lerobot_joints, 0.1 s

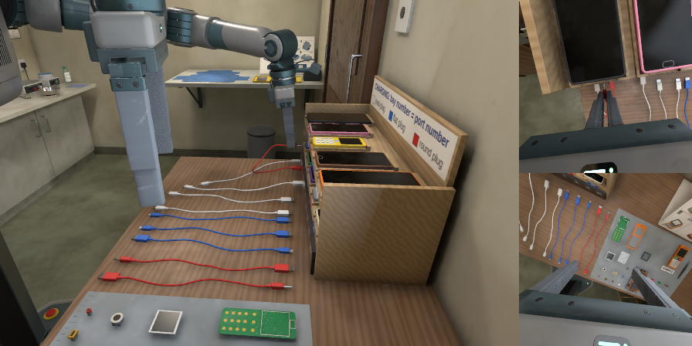R joints -37 124 32 127 -74 67 -127, 465 -355 253, 0 0 -100, 0 -100 0, 128. L joints 80 18 -89 68 77 -78 35, 764 90 92, 14 -4 -99, -27 -96 0, 8. Torso joints 758. Camera 524 -717 416, 16 88 -45, 98 -18 0
{"right_j1.pos": -37.5, "right_j2.pos": 123.9, "right_j3.pos": 32.3, "right_j4.pos": 126.5, "right_j5.pos": -73.7, "right_j6.pos": 66.6, "right_j7.pos": -126.9, "right_grip.pos": 100, "left_j1.pos": 80.4, "left_j2.pos": 17.7, "left_j3.pos": -88.8, "left_j4.pos": 67.6, "left_j5.pos": 77.0, "left_j6.pos": -77.8, "left_j7.pos": 35.4, "left_grip.pos": 6, "t1.pos": 758.4}

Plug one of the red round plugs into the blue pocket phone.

{"right_j1.pos": -37.5, "right_j2.pos": 123.9, "right_j3.pos": 32.3, "right_j4.pos": 126.5, "right_j5.pos": -73.7, "right_j6.pos": 66.6, "right_j7.pos": -127.0, "right_grip.pos": 100, "left_j1.pos": 80.3, "left_j2.pos": 16.6, "left_j3.pos": -88.6, "left_j4.pos": 65.2, "left_j5.pos": 77.0, "left_j6.pos": -77.5, "left_j7.pos": 34.4, "left_grip.pos": 0, "t1.pos": 758.4}
